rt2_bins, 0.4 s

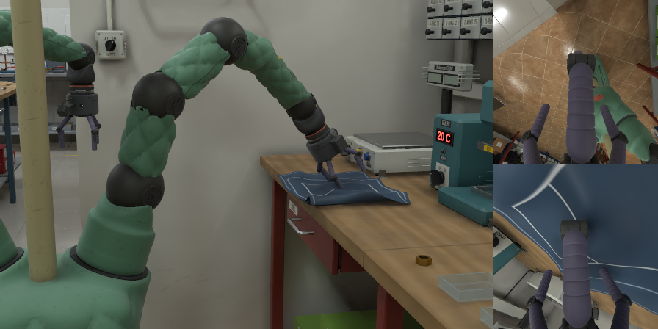R 295 -732 896, -1 -53 -85, 0 85 -53, 101. L 493 -49 974, 0 0 -100, 0 -100 0, 102. Camera -1183 -184 1269, 96 -18 -21, -18 -98 1

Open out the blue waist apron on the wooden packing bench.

0 147 128 192 128 127 128 77 128 128 128 128 128 128 0
